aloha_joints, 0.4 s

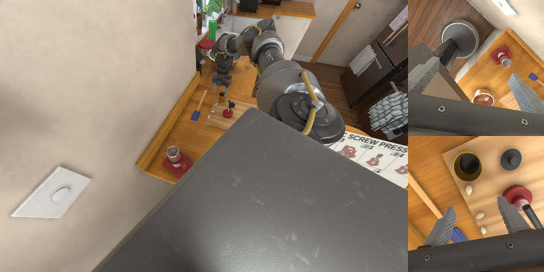R joints 90 58 -125 52 -61 21 -13, 490 -663 1033, -1 1 -100, -98 -21 1, 66. L joints 160 17 -102 116 -61 63 -113, 308 87 1511, 0 0 -100, 74 -67 0, 110. Torso joints 944. Base. Head -49 57. Camera 96 -54 1626, 36 -41 -84, -75 -66 0
[2.797, 0.293, -1.779, 2.023, -1.067, 1.108, -1.970, 1.00, 1.565, 1.013, -2.181, 0.914, -1.071, 0.367, -0.220, 0.60, 0.944, 0.000, 0.000, 0.000, -0.850, 0.999]

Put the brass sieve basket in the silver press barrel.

[2.796, 0.293, -1.775, 2.026, -1.065, 1.107, -1.964, 1.00, 1.414, 0.827, -2.406, 0.415, -0.944, 0.776, -0.431, 0.60, 0.945, 0.000, 0.000, 0.000, -0.848, 0.998]
